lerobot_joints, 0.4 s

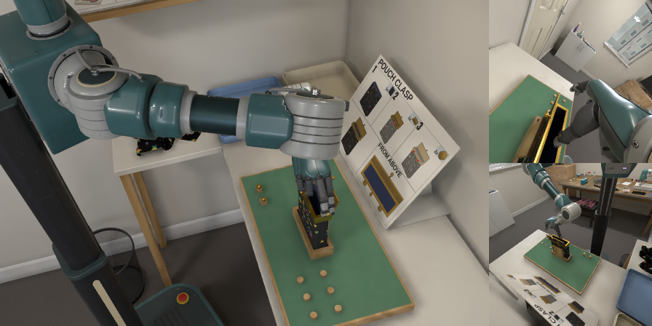R joints 85 47 -119 103 -107 106 -5, 417 -312 235, -7 -17 -98, -40 -90 18, 96, tips 15 -12 123, 24 106 124, 6 106 125, -10 40 66, -22 39 60. Torso joints 905. Base. Camera -58 -823 1066, 34 61 -72, 82 -57 -9
{"j1.pos": 85.5, "j2.pos": 47.2, "j3.pos": -119.3, "j4.pos": 103.3, "j5.pos": -106.9, "j6.pos": 106.4, "j7.pos": -5.2, "grip.pos": 100, "thumb_x.pos": 14.8, "thumb_y.pos": -12.0, "thumb_z.pos": 123.1, "index_x.pos": 24.2, "index_y.pos": 105.7, "index_z.pos": 124.2, "middle_x.pos": 6.2, "middle_y.pos": 105.9, "middle_z.pos": 125.5, "ring_x.pos": -9.8, "ring_y.pos": 40.3, "ring_z.pos": 65.8, "little_x.pos": -21.6, "little_y.pos": 39.2, "little_z.pos": 59.7, "t1.pos": 905.2, "forward.pos": 0.0, "left.pos": 0.0, "turn_left.pos": 0.0}

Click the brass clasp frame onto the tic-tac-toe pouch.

{"j1.pos": 85.5, "j2.pos": 48.7, "j3.pos": -117.4, "j4.pos": 105.1, "j5.pos": -107.3, "j6.pos": 101.8, "j7.pos": -6.9, "grip.pos": 100, "thumb_x.pos": 14.9, "thumb_y.pos": -12.0, "thumb_z.pos": 123.2, "index_x.pos": 24.1, "index_y.pos": 105.9, "index_z.pos": 124.7, "middle_x.pos": 6.2, "middle_y.pos": 106.1, "middle_z.pos": 125.4, "ring_x.pos": -9.9, "ring_y.pos": 40.4, "ring_z.pos": 65.7, "little_x.pos": -21.5, "little_y.pos": 39.6, "little_z.pos": 58.9, "t1.pos": 905.2, "forward.pos": -0.1, "left.pos": -0.1, "turn_left.pos": 0.0}
